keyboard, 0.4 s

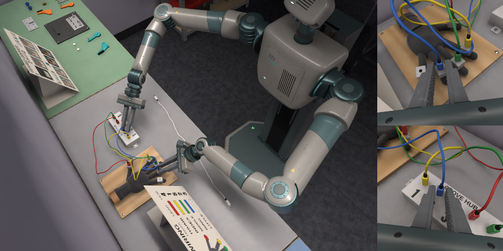R -367 1176 729, -27 64 -71, -93 1 36, 19. L -175 1164 509, -76 64 -6, -8 0 100, 19. Camera 2032, -4 85 53, 100 5 0

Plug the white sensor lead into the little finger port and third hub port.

R> d16 r30 w34 i8 q4 j1 L> d46 r32 s7 k5 e5 l9
